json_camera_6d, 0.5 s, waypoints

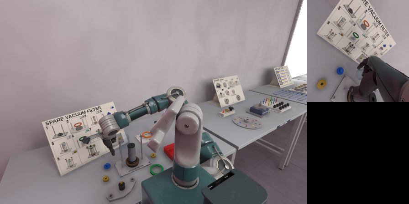R -222 244 804, 16 88 45, -57 -29 77, 38, tips 15 10 125, 16 83 126, 7 43 74, -10 40 66, -21 39 60. Base. Camera 657, -2 -93 -37
{"arm": {"position": [-0.222, 0.244, 0.804], "rotation": [-0.806, 0.377, -0.455, -0.570, -0.290, 0.769], "gripper": 0.038, "thumb": [0.015, 0.010, 0.125], "index": [0.016, 0.083, 0.126], "middle": [0.007, 0.043, 0.074], "ring": [-0.010, 0.040, 0.066], "little": [-0.021, 0.039, 0.060]}, "base": [0.000, 0.000, 0.000]}

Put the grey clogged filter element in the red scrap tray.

{"arm": {"position": [-0.134, 0.201, 0.821], "rotation": [-0.687, 0.428, -0.587, -0.713, -0.242, 0.658], "gripper": 0.039, "thumb": [0.015, 0.010, 0.125], "index": [0.016, 0.083, 0.126], "middle": [0.007, 0.043, 0.074], "ring": [-0.010, 0.040, 0.066], "little": [-0.021, 0.039, 0.060]}, "base": [0.000, 0.000, 0.000]}
